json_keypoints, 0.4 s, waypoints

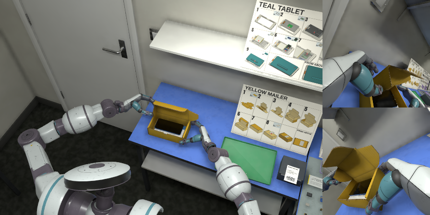R 756 -162 841, 1 94 -34, 100 -1 0, 119, tips 21 -8 153, 30 137 149, 6 134 154. L 805 53 923, -3 -94 -34, -100 3 0, 46, tips 21 -24 154, 29 -91 155, 6 -91 154. Base. Camera -277 -493 2487, 56 25 -79, 34 -94 -6
{"right": {"points": [754.7, -274.4, 882.1, 686.4, -160.8, 841.3, 825.4, -162.3, 841.4], "thumb": [21.1, -8.1, 153.4], "index": [30.5, 137.4, 149.2], "middle": [6.4, 133.9, 153.8]}, "left": {"points": [807.8, 165.4, 963.9, 771.5, 53.6, 922.8, 837.9, 51.8, 922.7], "thumb": [21.3, -24.3, 154.0], "index": [29.4, -90.9, 154.8], "middle": [5.8, -91.2, 154.3]}, "base": [0.0, 0.0, 0.000]}

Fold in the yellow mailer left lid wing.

{"right": {"points": [754.4, -274.7, 881.2, 692.3, -160.7, 840.1, 821.0, -163.3, 840.0], "thumb": [20.7, 21.5, 157.2], "index": [30.4, 124.7, 153.8], "middle": [6.1, 119.2, 156.0]}, "left": {"points": [807.0, 150.6, 964.1, 770.6, 38.8, 923.0, 837.3, 37.1, 922.9], "thumb": [22.3, -24.3, 153.0], "index": [29.4, -90.8, 154.8], "middle": [5.8, -91.3, 154.2]}, "base": [0.0, -0.1, 0.000]}
